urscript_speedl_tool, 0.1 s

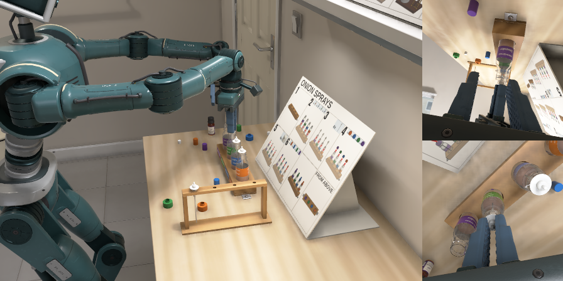R 38 592 1301, 0 100 0, -34 0 -94, 9. L 6 577 1484, -4 58 -81, 100 0 -5, 34. Base. Camera 1575, -2 44 90, 100 4 0

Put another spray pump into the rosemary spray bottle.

speedl(in_tool([0.000, 0.000, 0.000, 0.00, 0.00, 0.00]), a=5) # right
rq_move(255) # right
speedl(in_tool([0.000, 0.000, 0.000, 0.00, 0.00, 0.00]), a=5) # left
rq_move(176) # left
set_base([0.000, 0.000, 0.00])
